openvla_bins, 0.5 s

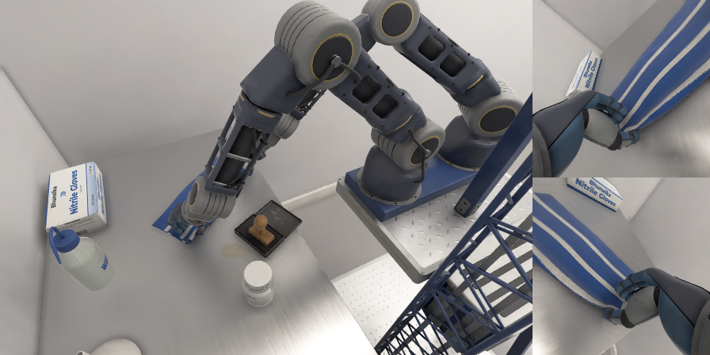R -71 -24 898, -6 80 60, -88 -33 35, 32, tips 12 17 104, 17 61 105, 3 61 106, -10 61 102. L -186 127 750, 3 70 72, 88 33 -35, 32, tips 13 -17 104, 17 -62 106, 3 -61 106, -10 -62 102. Camera 646, -2 -70 -71

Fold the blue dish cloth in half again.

141 133 122 128 128 128 101 128 128 128 128 128 128 128 128 128 128 128 128 142 133 122 128 128 128 102 128 128 128 128 128 128 128 128 128 128 128 128
